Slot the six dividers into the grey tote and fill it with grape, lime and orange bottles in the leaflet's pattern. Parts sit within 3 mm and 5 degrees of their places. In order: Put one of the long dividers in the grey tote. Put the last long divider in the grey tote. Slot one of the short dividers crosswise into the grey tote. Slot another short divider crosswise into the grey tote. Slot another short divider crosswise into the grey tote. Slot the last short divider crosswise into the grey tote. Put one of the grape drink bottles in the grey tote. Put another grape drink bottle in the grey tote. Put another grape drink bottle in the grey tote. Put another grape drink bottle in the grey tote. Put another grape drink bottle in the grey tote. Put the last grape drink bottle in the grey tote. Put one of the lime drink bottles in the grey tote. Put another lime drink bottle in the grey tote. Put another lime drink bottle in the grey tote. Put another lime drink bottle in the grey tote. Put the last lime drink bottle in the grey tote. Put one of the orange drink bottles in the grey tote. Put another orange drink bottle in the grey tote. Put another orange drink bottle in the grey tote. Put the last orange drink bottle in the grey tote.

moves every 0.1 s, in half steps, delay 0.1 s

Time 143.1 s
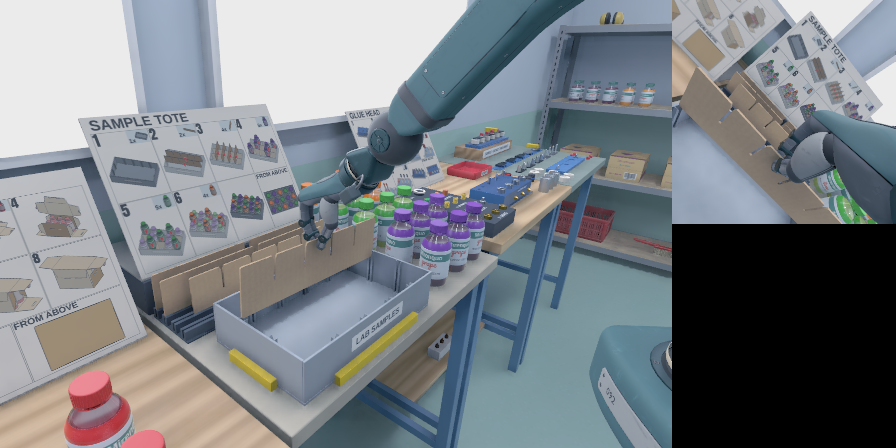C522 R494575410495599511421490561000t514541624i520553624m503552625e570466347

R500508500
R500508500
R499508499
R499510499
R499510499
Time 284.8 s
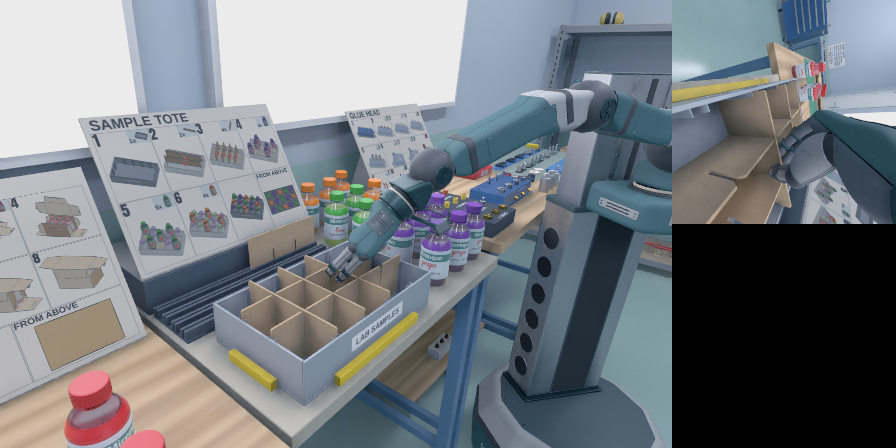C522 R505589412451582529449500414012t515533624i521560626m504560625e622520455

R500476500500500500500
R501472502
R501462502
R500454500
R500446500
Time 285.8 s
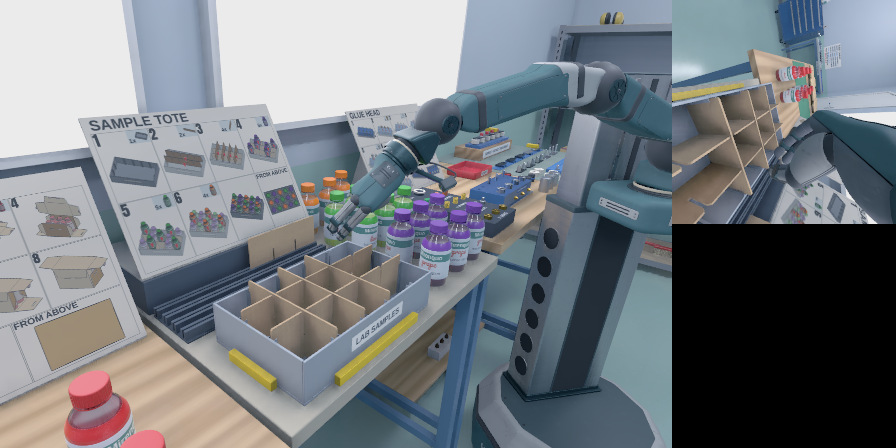C522 R506568412451582529449500414012t515533624i521560626m504560625e625511456

R500490500
hold
hold
hold
B506500500
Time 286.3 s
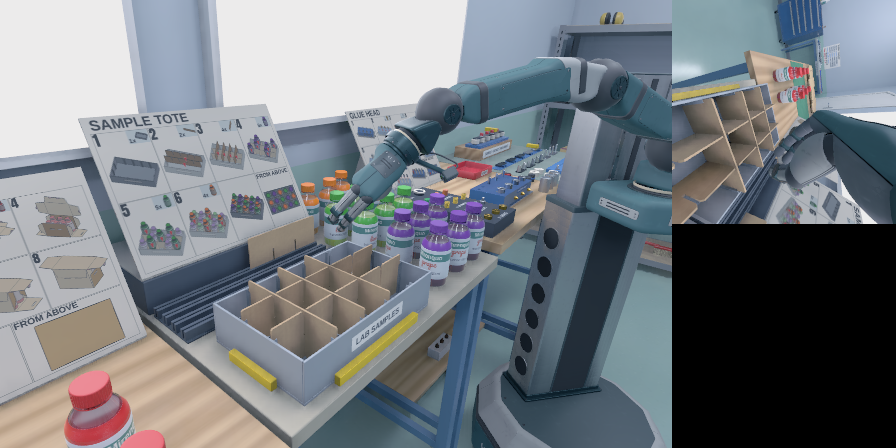C522 R506565412451582529449500414012t515533624i521560626m504560625e625510456

B520500500
B536500500
B546500500
B548500500
B542500500
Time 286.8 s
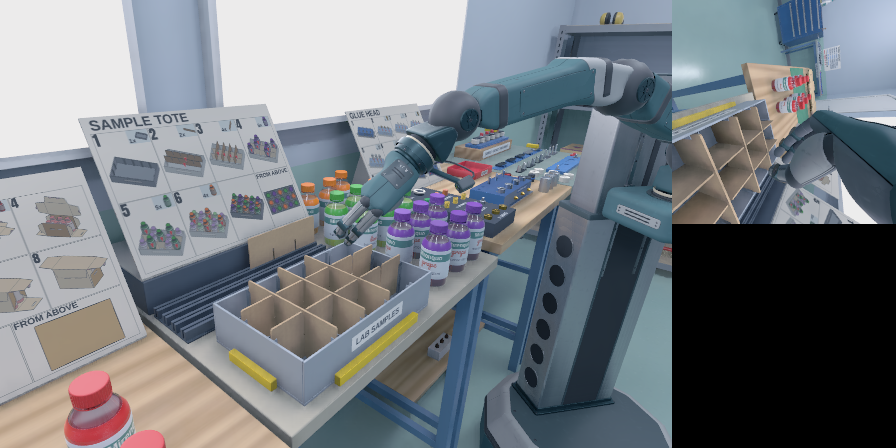C522 R509565396451582529449500414012t515533624i521560626m504560625e628510443

B530500500
hold
B504500498
B505500495
B510500491
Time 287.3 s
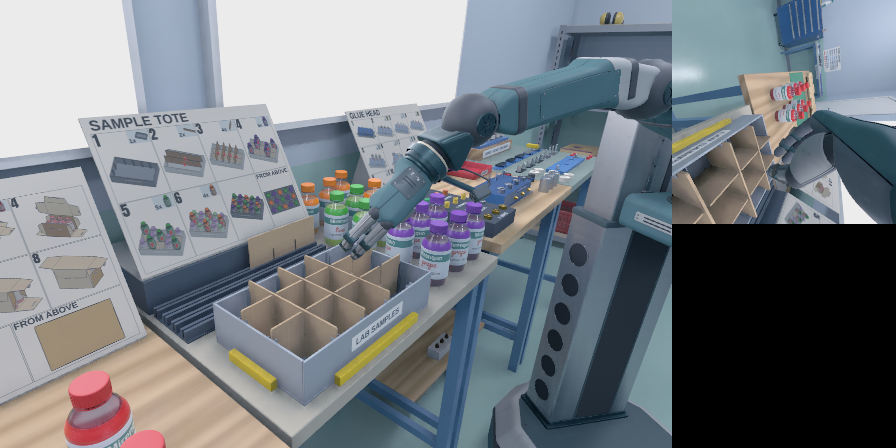C522 R510565387451582529449500414012t515533624i521560626m504560625e630510430

B515500488
B519500484
B523500480
B527499477
R500500500 B532499474
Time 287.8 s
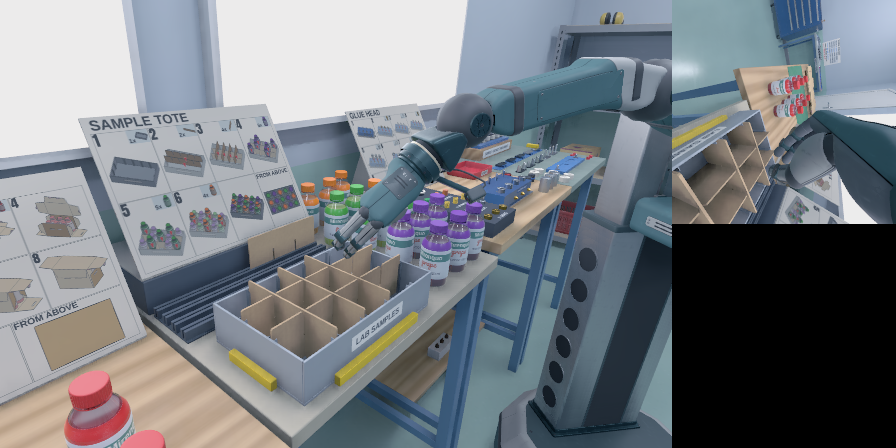C522 R507565388453582533443500418012t515533624i521560626m504560625e629510424

R498500501 B536499472
B539499469
B542499465
B546498461
R500500500 B550498458
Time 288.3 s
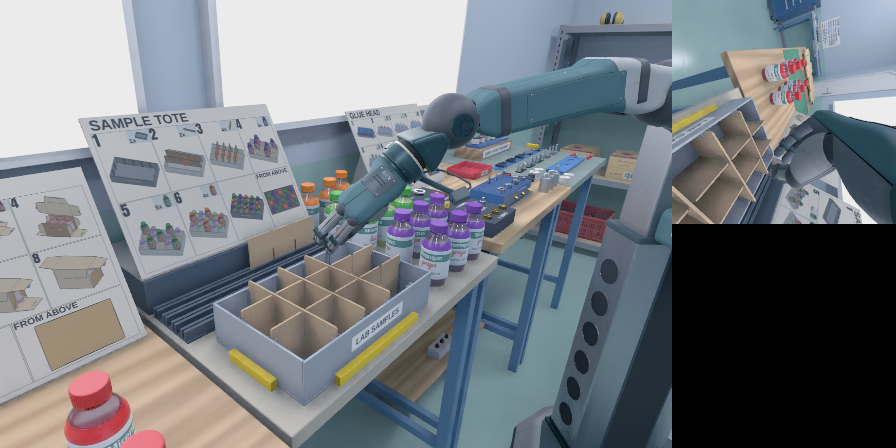C522 R500565391457582538433500425012t515533624i521560626m504560625e626511411

B553498457
B556498455
B559497452
B561497450
R500500500 B564497449
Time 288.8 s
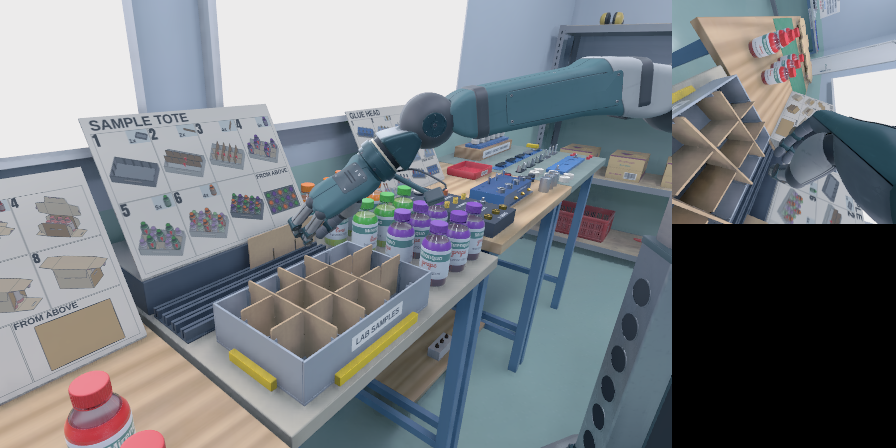C522 R492565397465582545421500439012t515533624i521560626m504560625e619511395

B566497446
R500500500 B568496444
B570496442
B572496443
B572496442
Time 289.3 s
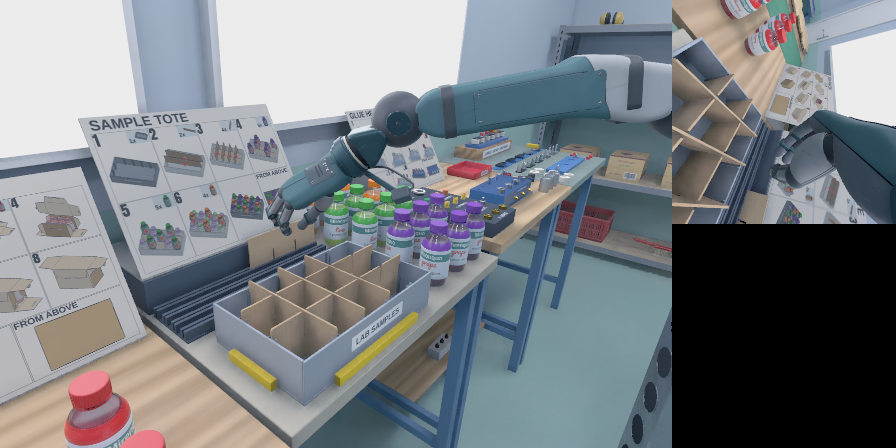C522 R484565405474582551411500455012t515533624i521560626m504560625e610510380

B574496440
B574495440
B575495439
B575495440
B576495440
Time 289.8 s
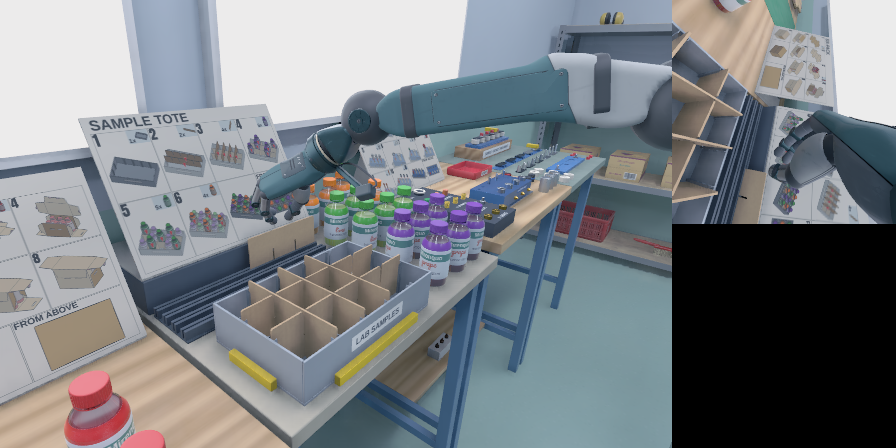C522 R476565418488582556402500479012t515533624i521560626m504560625e590510360

B575495440
B575495441
B573496442
B573496442
B572495441
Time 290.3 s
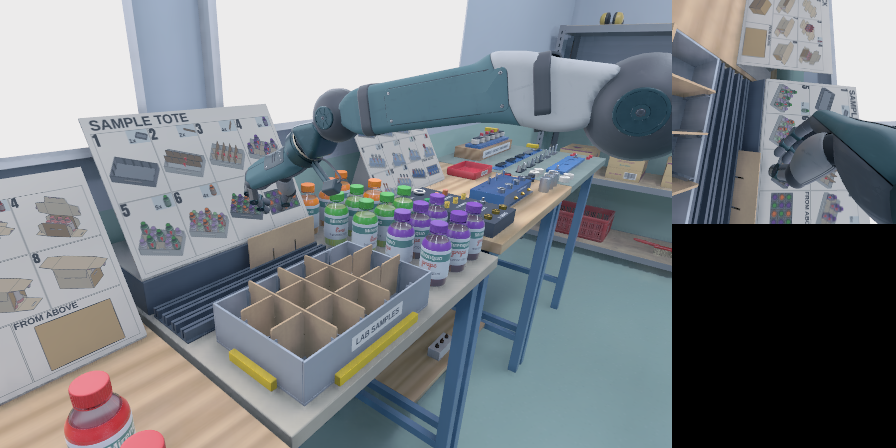C522 R472565429500582557400500500012t515533624i521560626m504560625e573510350

B570496442
B568496446
B566496447
B564496449
B562497452
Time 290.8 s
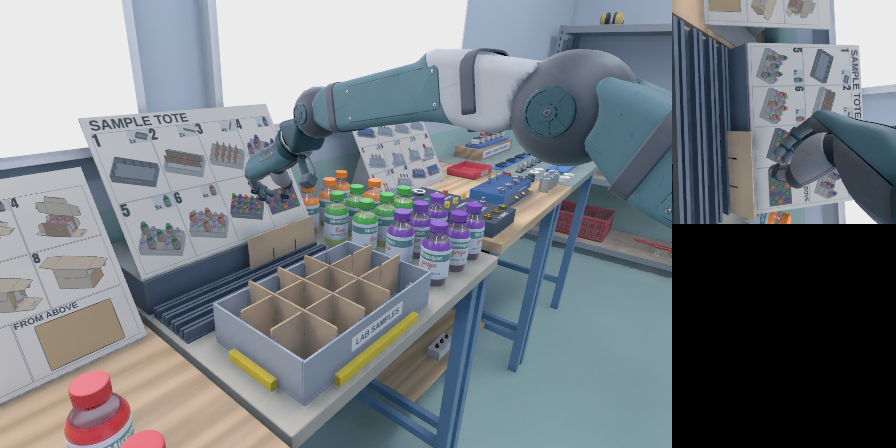C522 R472565442513582556402500522012t515533624i521560626m504560625e552510343

B560497454
B557497456
B554497458
R500500500 B550498462
B547498465
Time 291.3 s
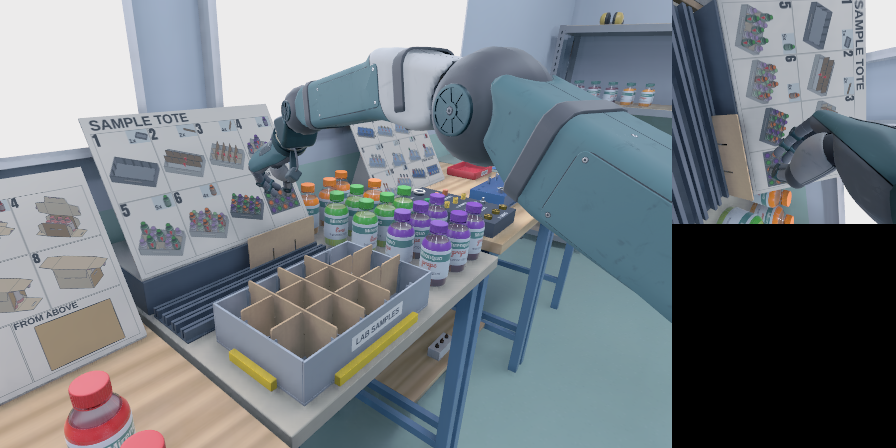C522 R473565453523582553408500539012t515533624i521560626m504560625e534510340

R500500500 B544498467
B540498470
B536499474
B532499478
B529499480
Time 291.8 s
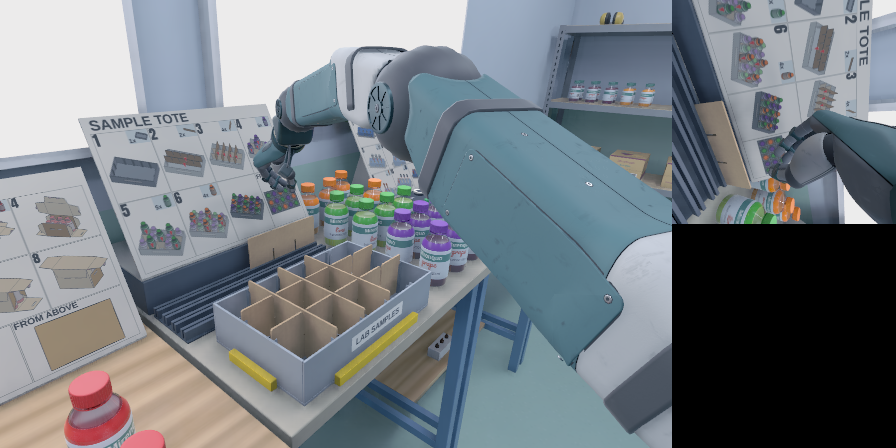C522 R475565460529582549414500551012t515533624i521560626m504560625e520511341

R500500500 B525500484
R499500498 B521500488
B516500489
B512500491
B507500494
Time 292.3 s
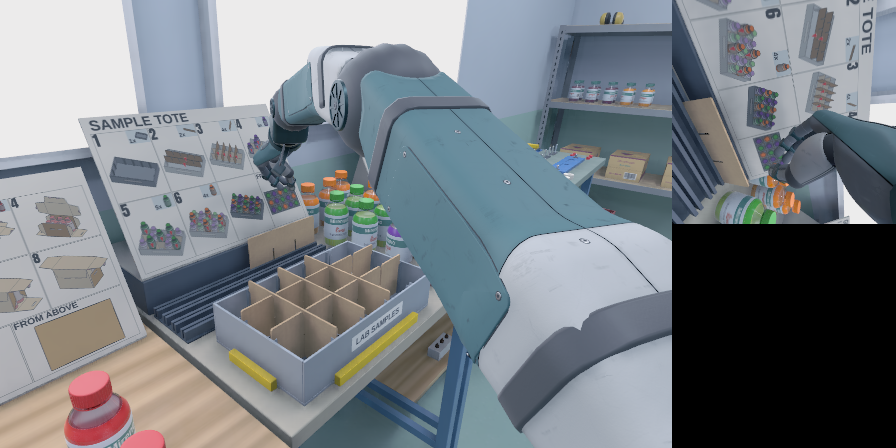C522 R474565463532582548417500556012t515533624i521560626m504560625e512510341

hold
hold
hold
hold
hold
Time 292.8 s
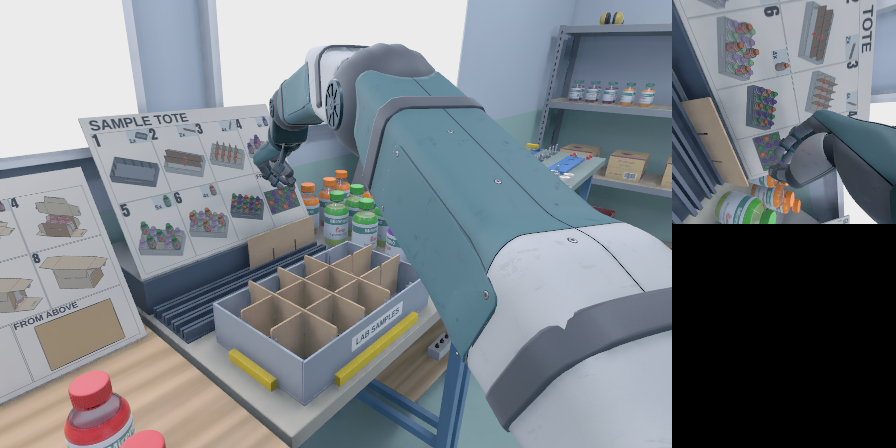C522 R474565463532582547417500556012t515533624i521560626m504560625e511510341

hold
hold
hold
R500506500501500502500
R500514500502502503500
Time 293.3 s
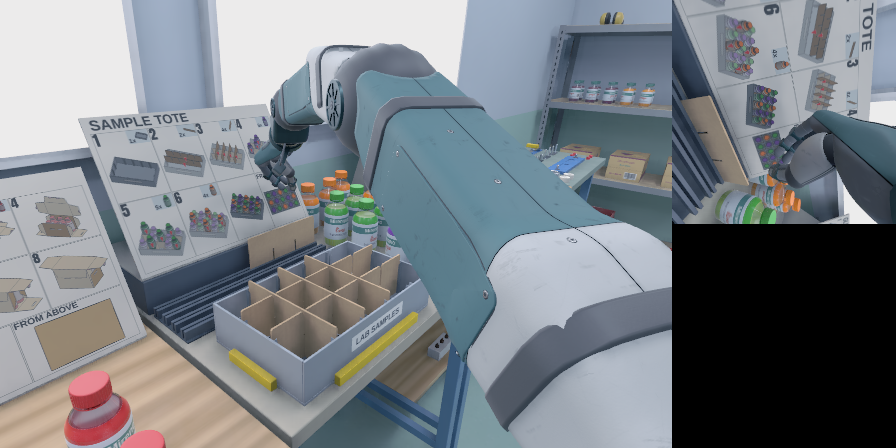C522 R475565463532582547418500557012t515533624i521560626m504560625e511510341

R499524498505502504500
R498532497506502505500
R499534498506502505500
R499534498505502504500
R499534498
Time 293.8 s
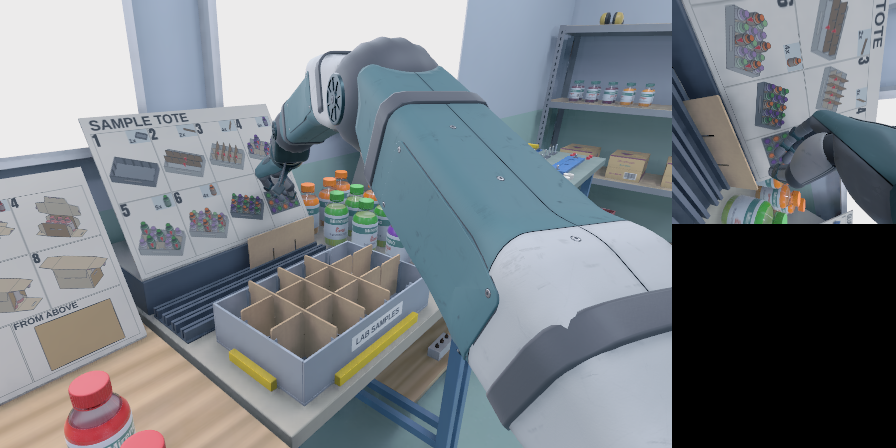C522 R475573463530581551419494558012t515533624i521560626m504560625e511509341

R497530500
R498528501
R500526500
R500518500
R499512498
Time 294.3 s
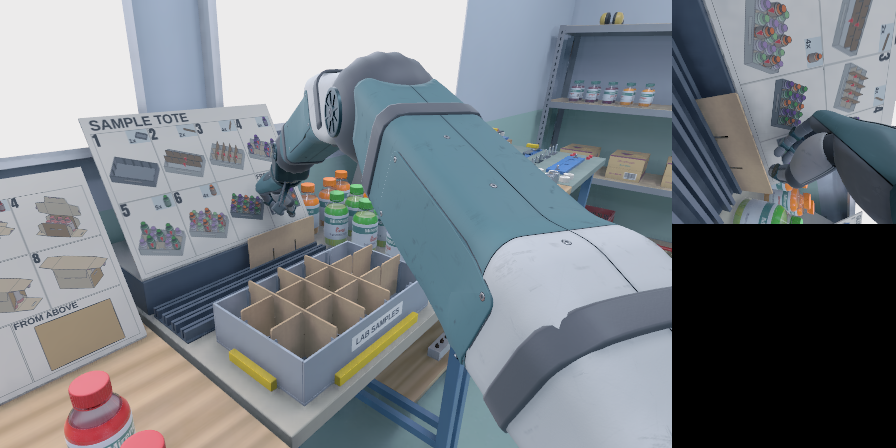C522 R474581463530581551419493558012t515533624i521560626m504560625e511512342

hold
R500502500
hold
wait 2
R500504500
R500508500
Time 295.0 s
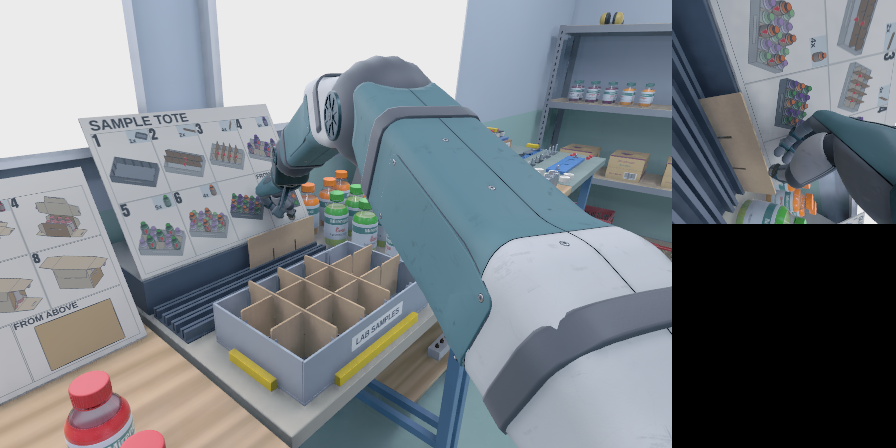C522 R474582463530581551419493558012t515533624i521560626m504560625e511513342

R500510500
R499510498
R497510500
R498510501
R500508500
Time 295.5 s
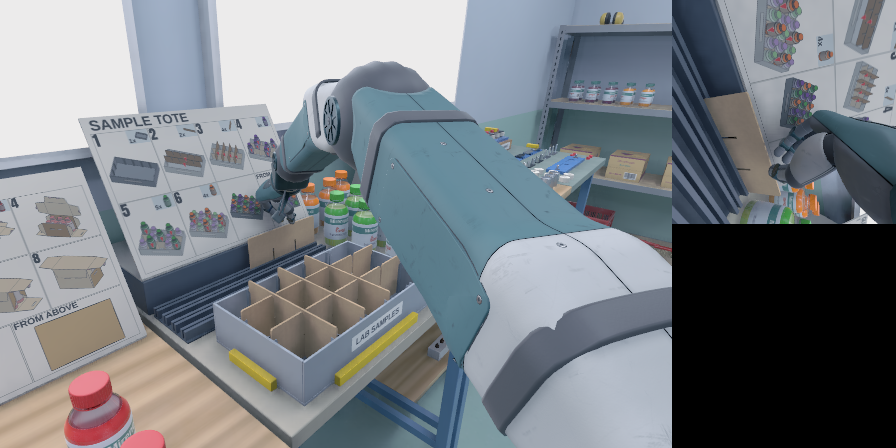C522 R474585463529581551419493558012t515533624i521560626m504560625e510514343

R500508500
R500508500
R500510500
R502510499
R502508499
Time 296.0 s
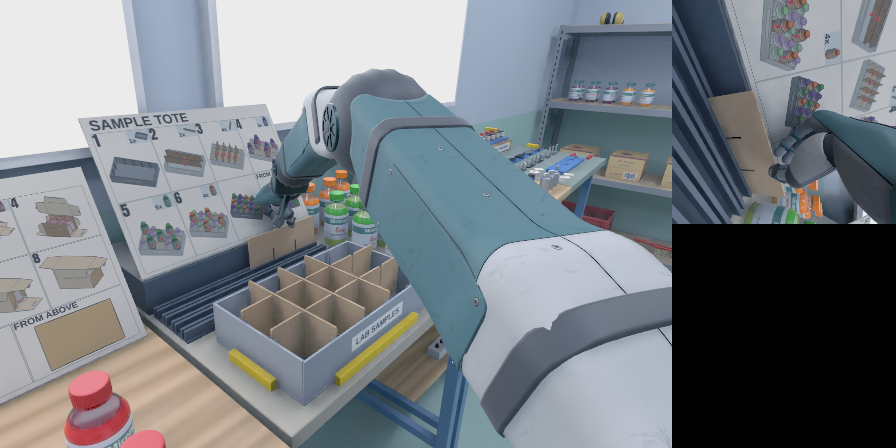C522 R474587464530581551419493558012t515533624i521560626m504560625e510515343

R500506500
R502506499
R500506497
R500506497
R502506499
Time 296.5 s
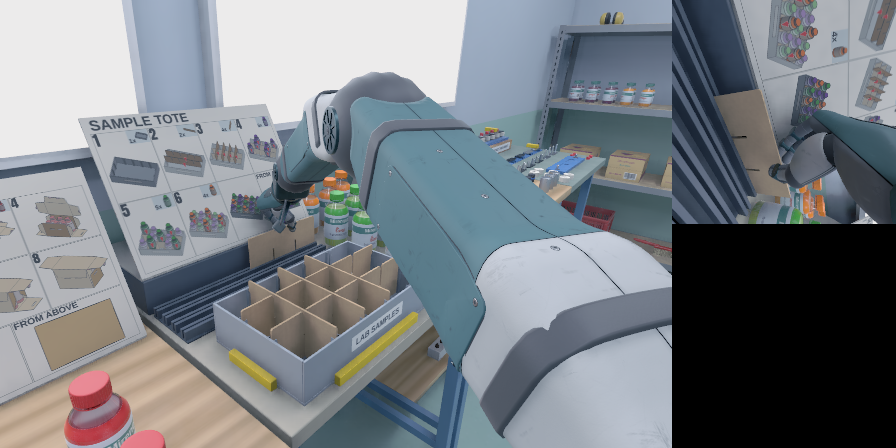C522 R474589463530581551419493558012t515533624i521560626m504560625e510516343

R502506499
R502506499
R502506499
R502506499
R500506500
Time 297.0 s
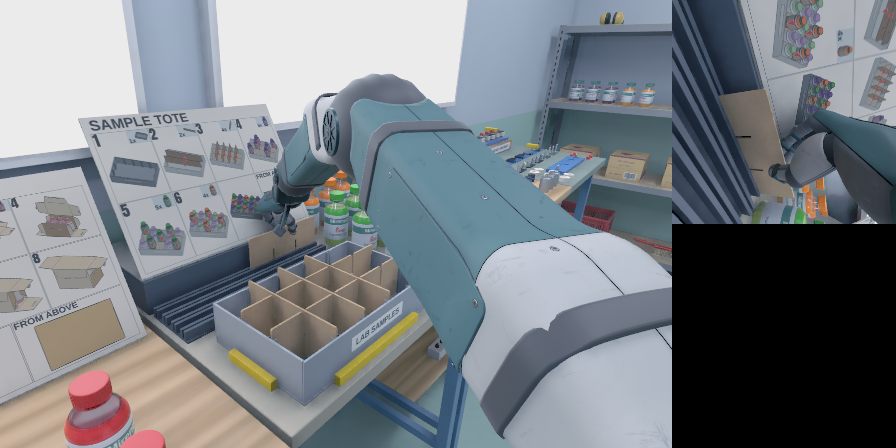C522 R475591463530581551419493558012t515533624i521560626m504560625e510516344

hold
hold
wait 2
R499502498m501501501
hold
hold
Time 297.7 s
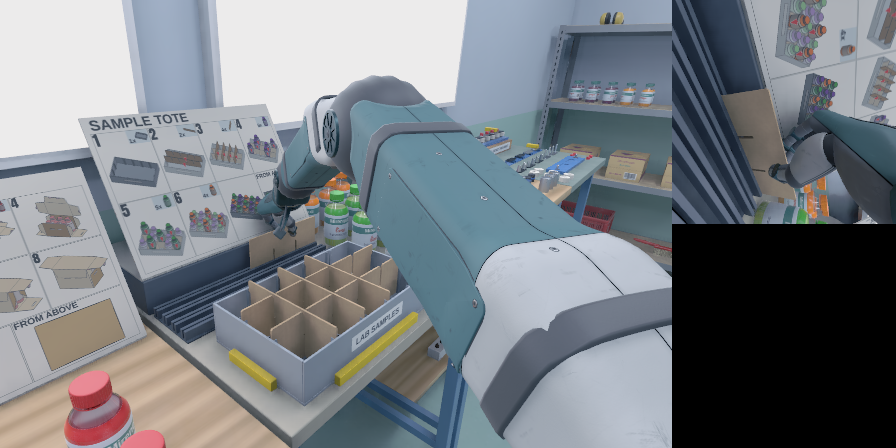C522 R475592463530581551419493558012t515533624i521560626m504560625e510517344

hold
Rt500505500i500494500m500495500
R498500501
R498500501t500505500i500493499m499494499
Rt500504500i500494499m499494499
Ri500498500
R498500501t501505498i500497498m500500499
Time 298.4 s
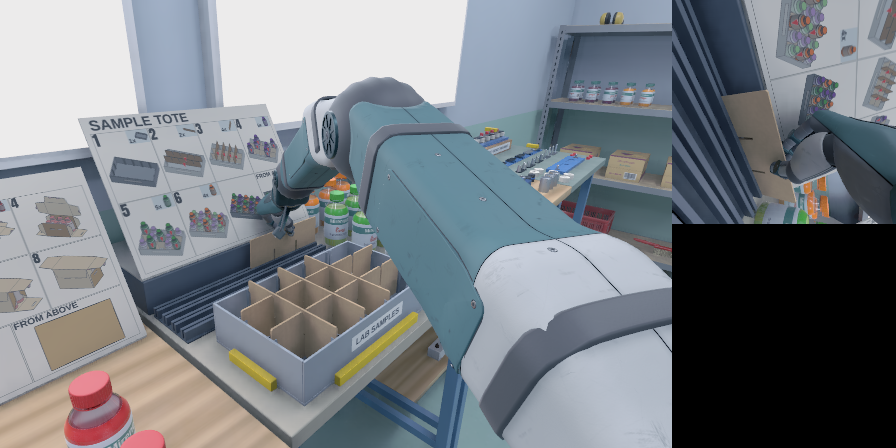C522 R474592463530581551419493558001t515538625i521554626m504553625e510517344

Rt502511496i500493497m501499499
R497500502t502516494i499490496m501497498
Rt501514495
Rt501514495i499489496m500495498
hold
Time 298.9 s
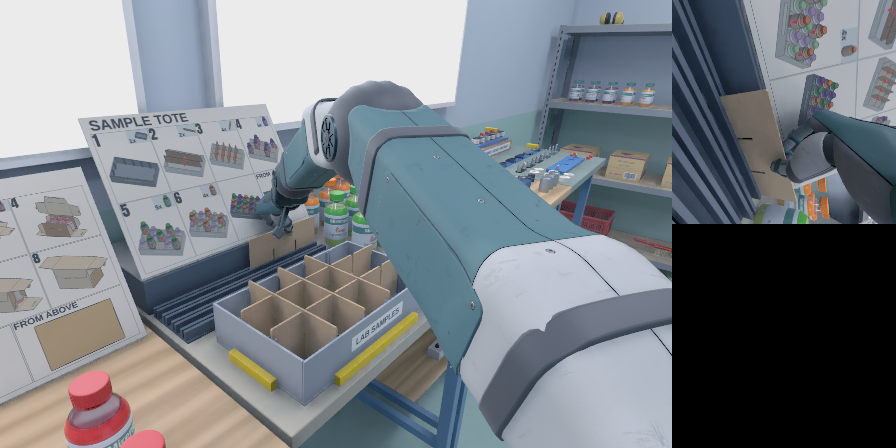C522 R474592463529581551419493558000t515540624i521553625m504553625e510518344

hold
R500498500
R500494500
R500490500
R499486498
R499484498500500500500
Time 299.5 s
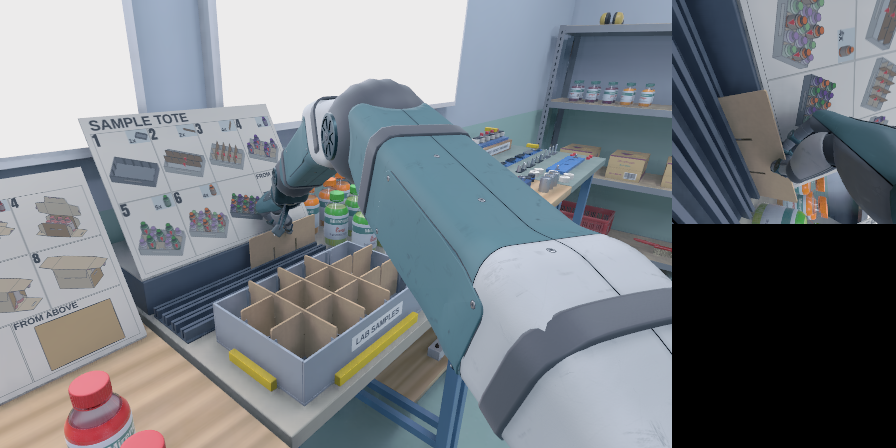C522 R474591463529581551419493558000t515540624i521552625m504553625e510517344

R500482500
R500478500
R500474500
R499466498
R500458500
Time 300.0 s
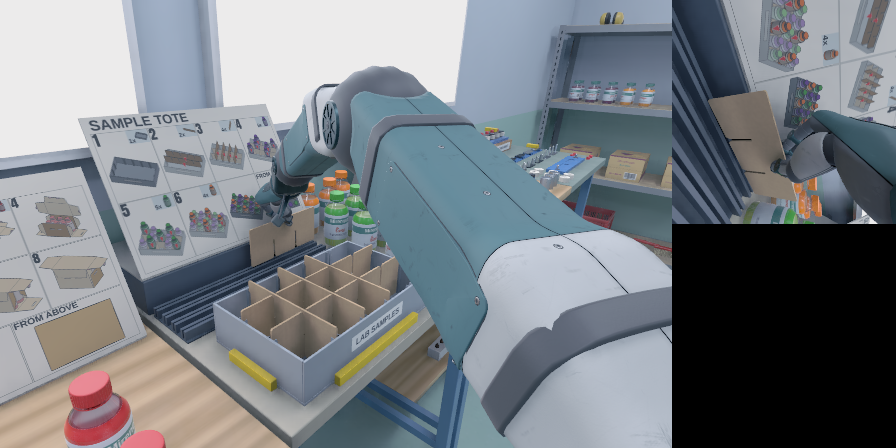C522 R474585463529581551419493558000t515540624i521552625m504553625e510514343

R500454500
R501454502
R500452500
R500452500
R500454500
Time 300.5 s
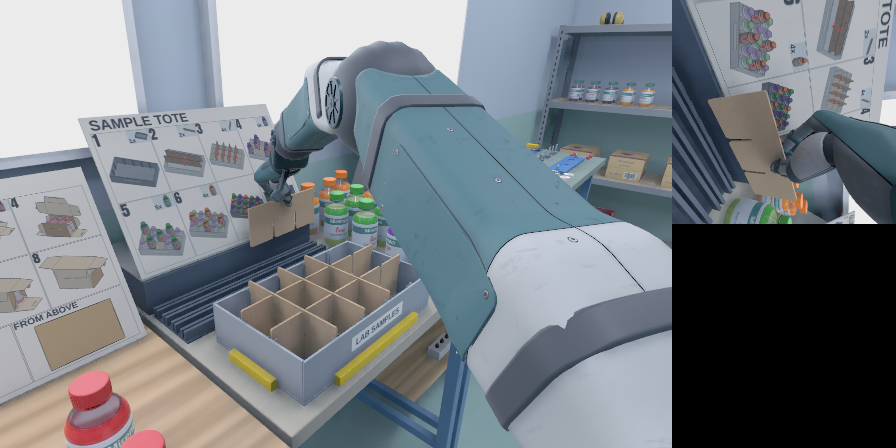C522 R474573463529581551419493558000t515540624i521552625m504553625e511509341

R500458500
R502470499
R502482499
R500490500
hold
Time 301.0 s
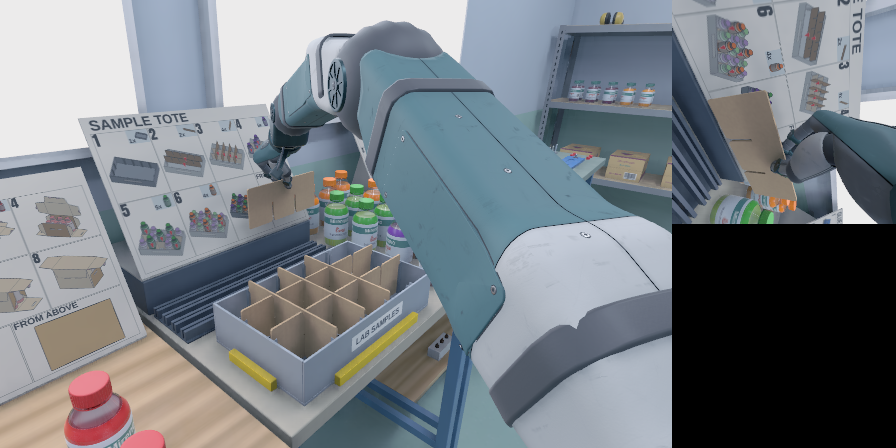C522 R474564463529581551419493558000t515540624i521552625m504553625e511506340

hold
hold
B499500501
B496500503
B493500506
B489500509
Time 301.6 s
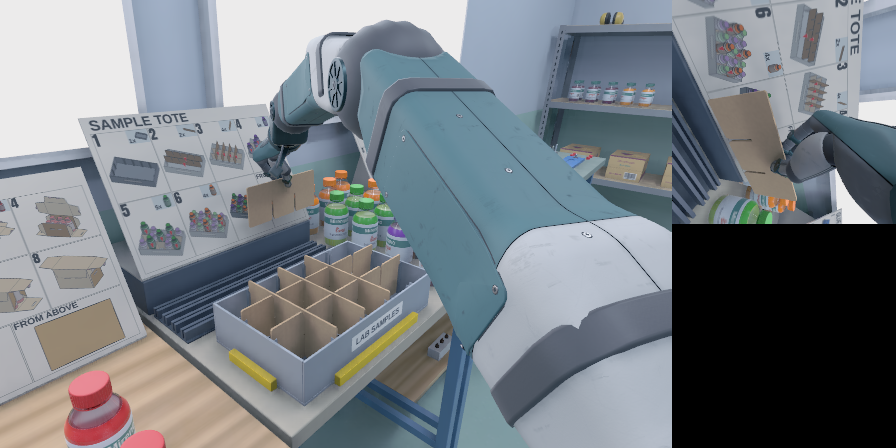C522 R474563463529581551419493558000t515540624i521552625m504553625e512506339

B484500513
B480500516
B476500519
B473499522
B469499525
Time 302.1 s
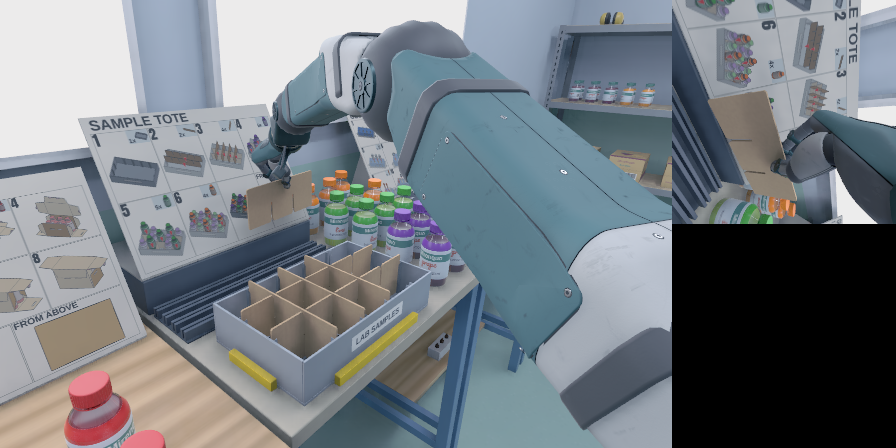C522 R473563460527581553416493554000t515540624i521552625m504553625e517506339

R499500498 B465499526
R500500500 B462499528
B458499532
B455499535
B452498539
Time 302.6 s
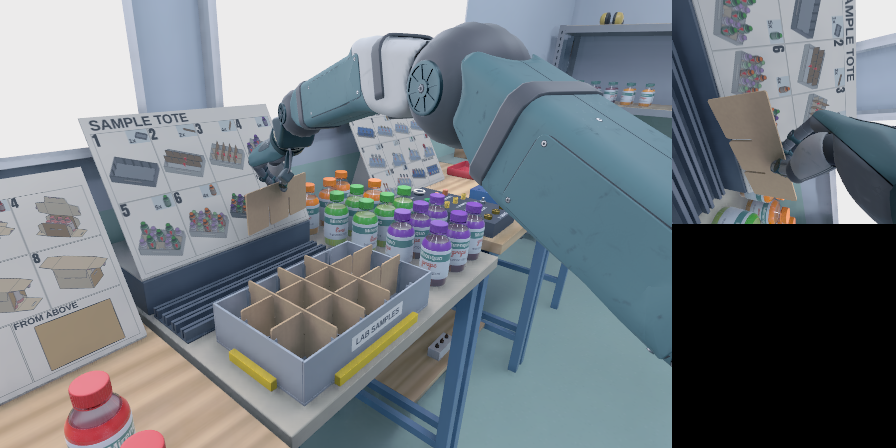C522 R472563454520581555410493543000t515540624i521552625m504553625e532506338

B449498541
B446498542
B443498544
R499500498 B440497547
B438497548
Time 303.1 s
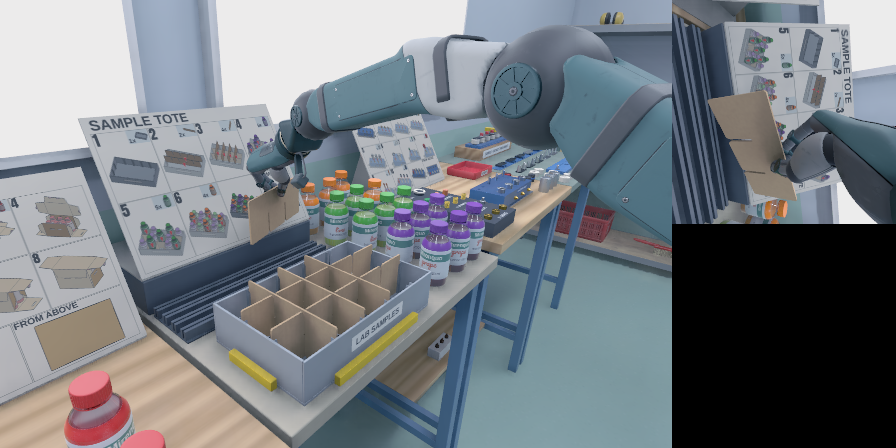C522 R472563445512581558405493529000t515540624i521552625m504553625e547506340

B436497549
Rt503514495m501495497 B434497551
B432496553
B430496554
R498500500 B429496555
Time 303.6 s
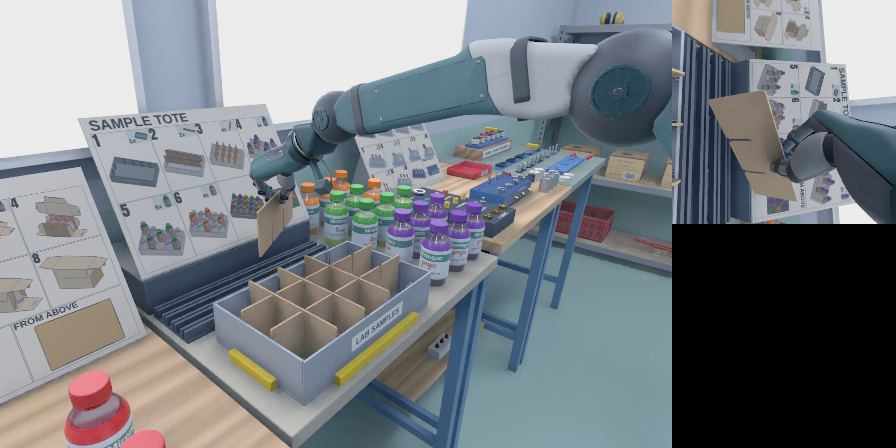C522 R474563434500581559401493510000t516539624i521552625m505553625e567506345

B428496555
R498500498 B427496556
B425496557
B425496558
B425495559
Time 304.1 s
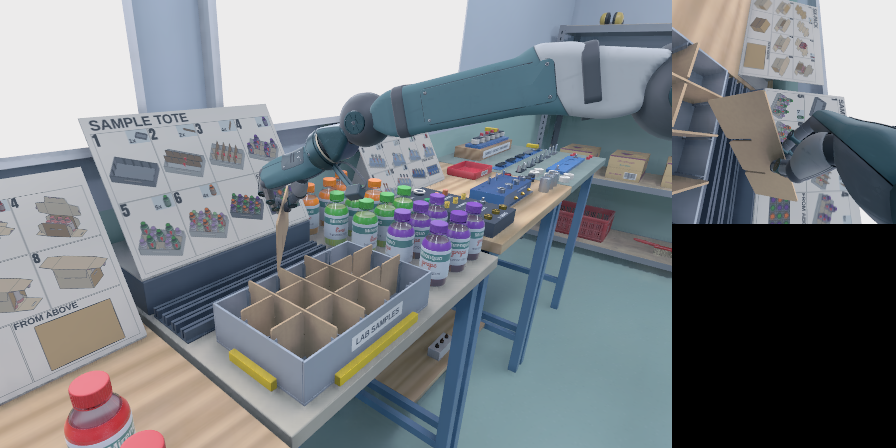C522 R478563423488581558401493489000t516539624i521552625m505553625e589506356

B425495560
B424495558
B424496557
B425496557
B425495558
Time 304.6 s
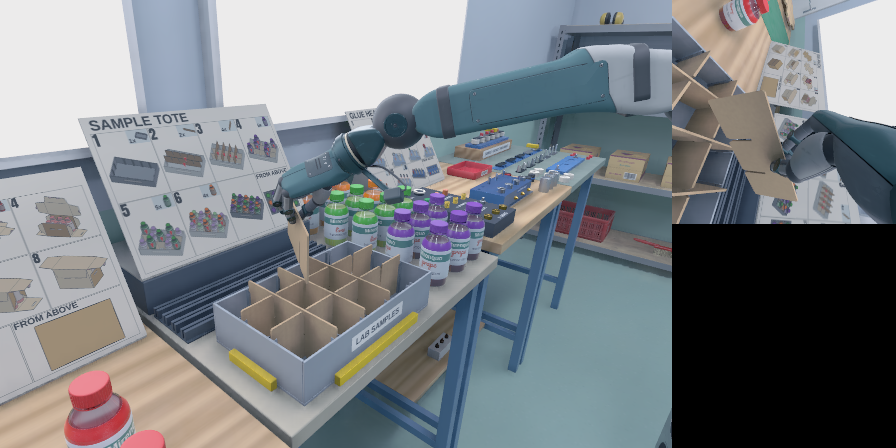C522 R486563412475581553406493467000t516539624i521552625m505553625e609506372

B427495557
B428496554
B429496553
B430496553
B432496551
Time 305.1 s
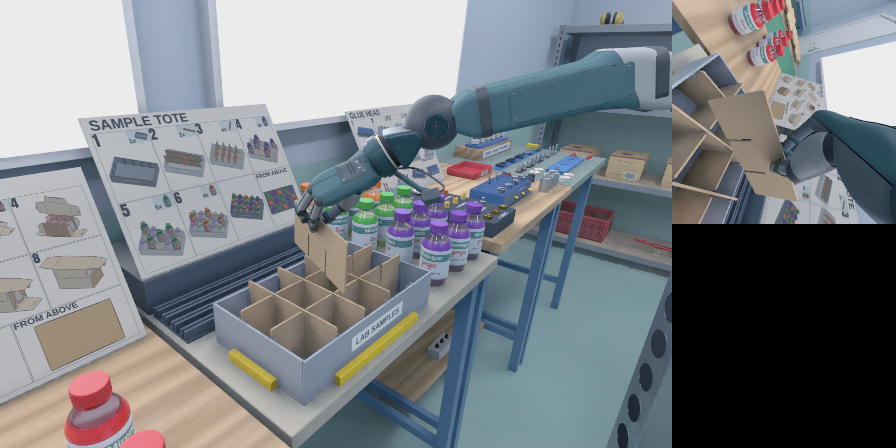C522 R495563403464581546416493447000t516539624i521552625m505552625e624506392

B435496549
B437497548
R500500500 B439497545
B441497544
B443497541
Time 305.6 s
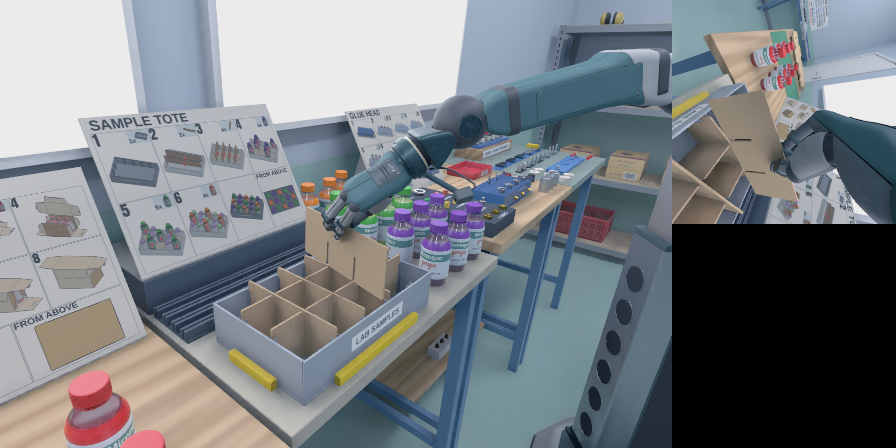C522 R504563397455581538428493431000t516539624i521552625m505552624e633506411

B446498538
B449498536
R500500500 B452498535
B455499532
B459499528
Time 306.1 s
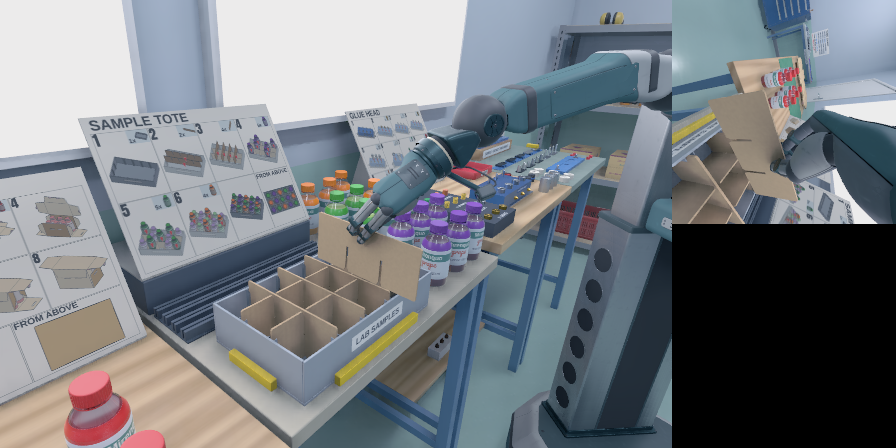C522 R513563394450581531440493420000t516539624i521552625m505552624e638506429

R498500501 B463499527
B466499525
R500500500 B469499521
B473500518
R498500501 B477500515
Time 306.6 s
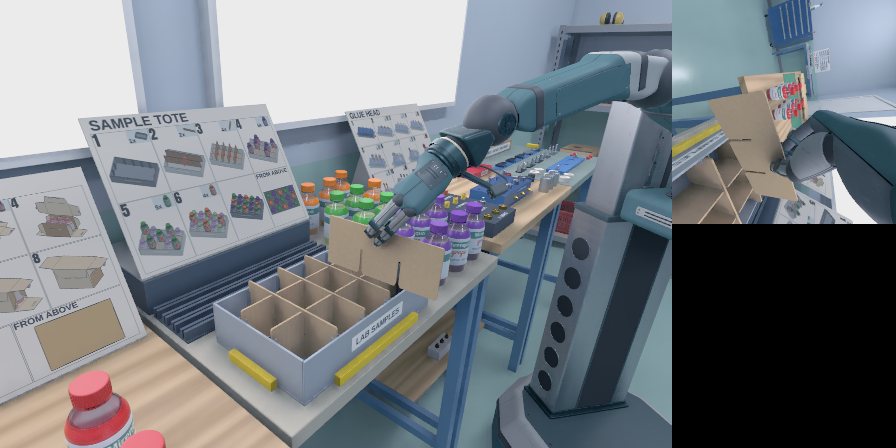C522 R519563393446581525450493414000t516539624i521552625m505552624e639506443

R500500500 B481500514
B484500512
B488500509
B493500506
B497500505
